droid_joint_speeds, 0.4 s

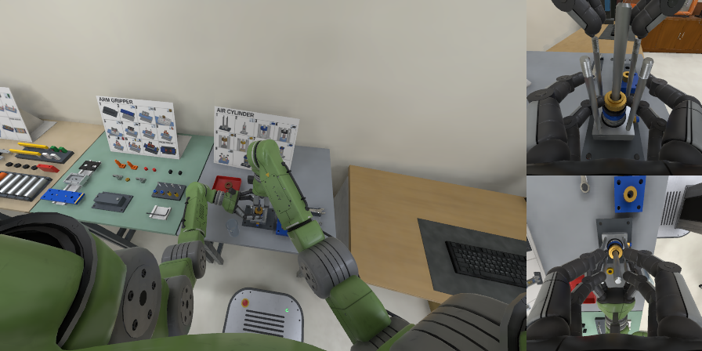R joints -34 -6 74 39 130 135 -16, 459 62 182, 0 0 -100, -100 1 0, 23, tips 18 -19 147, 18 19 147, -18 20 147, -18 -20 147. L joints 19 0 28 47 117 -130 27, 459 84 98, 0 -97 -26, -100 0 0, 73, tips 18 44 147, 18 -44 147, -18 -20 146, -18 24 148. Torso joints 811. Base. Camera 106 12 828, 58 8 -81, 14 -99 0

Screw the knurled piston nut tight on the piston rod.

[-0.06, 0.02, -0.27, 0.39, -0.20, 0.28, 1.64, 0.82, 0.000, 0.000, 0.000, 0.000, 0.000, 0.000, 0.000, 0.000, 0.000, 0.000, 0.000, 0.000, 0.00, 0.00, 0.00, 0.00, 0.00, 0.00, 0.00, 0.42, 0.000, 0.000, 0.000, 0.000, 0.000, 0.000, 0.000, 0.000, 0.000, 0.000, 0.000, 0.000, 0.000, 0.000, 0.000, 0.000]
